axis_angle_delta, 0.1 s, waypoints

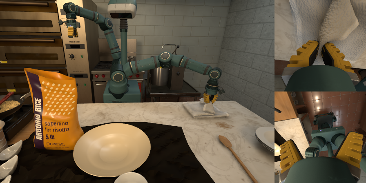R 390 48 448, 0 0 -100, 0 -100 0, 87. L -563 409 62, 1 0 -100, 100 2 1, 3. Camera 5 1302 490, -8 -93 -36, -100 8 2

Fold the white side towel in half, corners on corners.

right position: 0.0 0.0 0.0
left position: -2.4 0.0 -1.8; rotation: 0.25 0.87 -0.42 0.1; gripper: 0.3
